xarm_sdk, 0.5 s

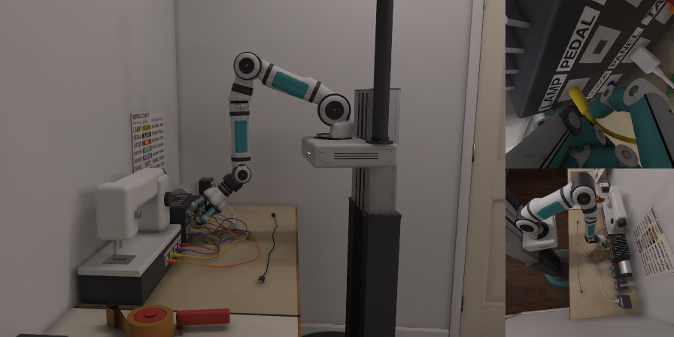R 588 -18 104, 72 11 -68, -63 49 -60, 23, tips 0 25 112, 10 -2 135, -15 -18 78, -7 7 134, -27 -9 147. Base. Camera 384 1657 561, -1 -99 -15, -100 1 0
arm.set_servo_cartesian([587.6, -17.8, 104.0, -138.8, 25.3, -107.4])
arm.set_gripper_position(124)
arm.move_thumb(0.0, 25.0, 112.3)
arm.move_index(10.5, -1.5, 135.5)
arm.move_middle(-15.0, -17.9, 78.0)
arm.move_ring(-7.4, 6.9, 133.6)
arm.move_little(-27.0, -8.5, 146.6)
base.move(0.0, 0.0, 0.0)

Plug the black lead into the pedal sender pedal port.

arm.set_servo_cartesian([585.3, -17.5, 104.1, -139.0, 25.2, -107.3])
arm.set_gripper_position(150)
arm.move_thumb(0.0, 28.3, 106.7)
arm.move_index(15.5, -4.9, 139.0)
arm.move_middle(-14.0, -17.9, 81.3)
arm.move_ring(-8.7, 12.1, 137.2)
arm.move_little(-26.9, -8.5, 146.1)
